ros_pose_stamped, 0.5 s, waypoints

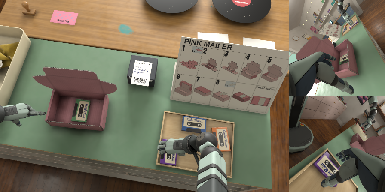R 423 -374 47, 0 0 -100, 11 99 0, 78, tips 13 -6 104, 18 84 105, 3 84 105, -11 85 102. L 527 157 139, 8 -16 -98, -41 90 -18, 61, tips 13 11 103, 13 -89 104, 5 -37 62, -8 -33 56. Base. Camera 224 -263 1100, 38 0 -92, 1 -100 1
right_pose: {position: {x: 0.4232, y: -0.3745, z: 0.0474}, orientation: {x: 0.054, y: 0.999, z: 0.000, w: 0.002}}
right_gripper: {position: 0.0777}
right_thumb: {thumb_x: 0.0125, thumb_y: -0.0059, thumb_z: 0.1043}
right_index: {index_x: 0.0178, index_y: 0.0843, index_z: 0.1054}
right_middle: {middle_x: 0.0033, middle_y: 0.0845, middle_z: 0.1051}
right_ring: {ring_x: -0.0106, ring_y: 0.0846, ring_z: 0.1022}
left_pose: {position: {x: 0.5269, y: 0.1571, z: 0.1386}, orientation: {x: -0.210, y: 0.974, z: -0.088, w: 0.020}}
left_gripper: {position: 0.0609}
left_thumb: {thumb_x: 0.0128, thumb_y: 0.0106, thumb_z: 0.1032}
left_index: {index_x: 0.0129, index_y: -0.0891, index_z: 0.1038}
left_middle: {middle_x: 0.0052, middle_y: -0.0367, middle_z: 0.0624}
left_ring: {ring_x: -0.0081, ring_y: -0.0333, ring_z: 0.0557}
base: {forward: 0.0000, left: 0.0000, turn_left: 0.000}

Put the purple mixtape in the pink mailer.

right_pose: {position: {x: 0.4259, y: -0.3776, z: 0.0258}, orientation: {x: 0.058, y: 0.998, z: 0.000, w: 0.001}}
right_gripper: {position: 0.0778}
right_thumb: {thumb_x: 0.0132, thumb_y: -0.0062, thumb_z: 0.1044}
right_index: {index_x: 0.0177, index_y: 0.0842, index_z: 0.1055}
right_middle: {middle_x: 0.0034, middle_y: 0.0843, middle_z: 0.1051}
right_ring: {ring_x: -0.0106, ring_y: 0.0848, ring_z: 0.1022}
left_pose: {position: {x: 0.5269, y: 0.1570, z: 0.1386}, orientation: {x: -0.210, y: 0.974, z: -0.088, w: 0.020}}
left_gripper: {position: 0.0608}
left_thumb: {thumb_x: 0.0133, thumb_y: 0.0099, thumb_z: 0.1036}
left_index: {index_x: 0.0126, index_y: -0.0887, index_z: 0.1037}
left_middle: {middle_x: 0.0052, middle_y: -0.0367, middle_z: 0.0628}
left_ring: {ring_x: -0.0081, ring_y: -0.0333, ring_z: 0.0556}
